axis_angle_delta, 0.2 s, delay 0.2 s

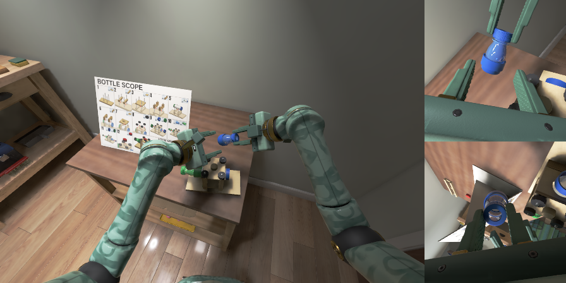R 540 -61 937, 37 66 -66, -81 -11 -57, 30. L 514 15 933, 64 -65 -41, -72 -33 -62, 55. Base. Head 3 48. Camera 160 4 1333, 67 4 -74, 5 -100 0

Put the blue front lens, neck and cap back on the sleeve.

right position: 0.9 0.2 -1.5; rotation: -0.80 -0.26 0.53 14.3; gripper: 2.4
left position: -2.0 7.4 0.3; rotation: -0.66 0.68 -0.32 31.0; gripper: 4.3
base: 0.0 0.0 0.0
